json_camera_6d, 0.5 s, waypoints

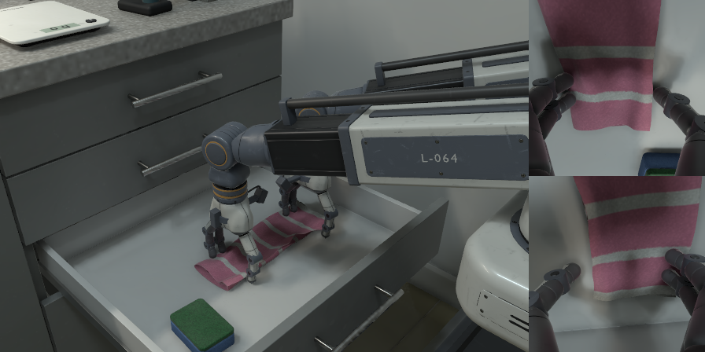R 92 92 1111, 1 86 51, -65 -38 66, 87, tips 0 -48 145, 12 57 145, -12 56 145. L -56 161 998, 2 86 51, 66 37 -65, 83, tips 0 48 146, 12 -52 145, -12 -52 146. Camera 667, 0 -86 -51
{"right": {"position": [0.092, 0.092, 1.111], "rotation": [-0.759, 0.334, -0.558, -0.651, -0.383, 0.656], "gripper": 0.087, "thumb": [0.000, -0.048, 0.145], "index": [0.012, 0.057, 0.145], "middle": [-0.012, 0.056, 0.145]}, "left": {"position": [-0.056, 0.161, 0.998], "rotation": [0.750, -0.346, 0.564, 0.662, 0.372, -0.651], "gripper": 0.083, "thumb": [0.000, 0.048, 0.146], "index": [0.012, -0.052, 0.145], "middle": [-0.012, -0.052, 0.146]}}

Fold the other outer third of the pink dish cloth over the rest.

{"right": {"position": [0.099, 0.098, 1.107], "rotation": [-0.759, 0.335, -0.558, -0.651, -0.372, 0.662], "gripper": 0.066, "thumb": [0.000, -0.046, 0.145], "index": [0.012, 0.036, 0.147], "middle": [-0.012, 0.035, 0.147]}, "left": {"position": [-0.050, 0.167, 0.993], "rotation": [0.750, -0.343, 0.566, 0.661, 0.359, -0.659], "gripper": 0.043, "thumb": [0.000, 0.031, 0.145], "index": [0.012, -0.027, 0.146], "middle": [-0.012, -0.028, 0.146]}}
